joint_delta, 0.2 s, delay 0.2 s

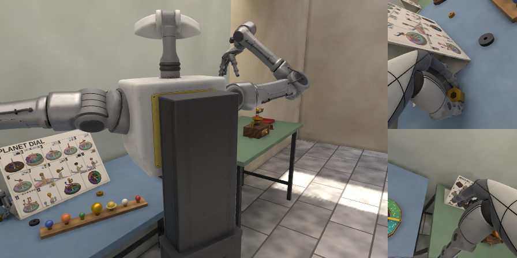R joints -9 90 57 122 98 -100 31, 408 -524 522, 0 0 -100, 100 0 0, 104, tips 9 -10 133, 25 112 135, 7 113 135, -11 113 131. L joints 48 85 -83 79 148 -51 -103, 478 554 20, 0 -1 -100, -28 96 -1, 27, tips 15 -27 134, 25 -71 135, 7 -70 136, -11 -44 71. Torso joints 790. Base. Camera -718 397 611, 82 -51 -26, -53 -85 -1

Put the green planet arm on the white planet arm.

Rt500500500 L509517504516494493514483t502481495i499507498m499508497r500500495
